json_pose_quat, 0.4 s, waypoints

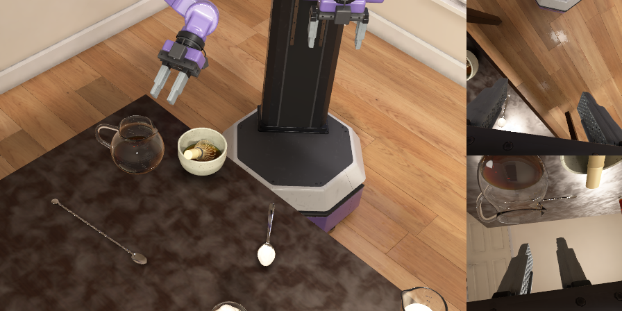R 539 -402 193, 78 -39 -48, 45 89 0, 34. L 488 -21 328, 0 0 -100, 0 100 0, 94. Camera 1863 -295 1398, -69 3 -73, 0 100 5
{"right": {"position": [0.539, -0.402, 0.193], "rotation": [0.495, 0.201, 0.837, -0.116], "gripper": 0.034}, "left": {"position": [0.488, -0.021, 0.328], "rotation": [0.000, 0.000, 1.000, 0.000], "gripper": 0.094}}

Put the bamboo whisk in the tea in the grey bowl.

{"done": true}
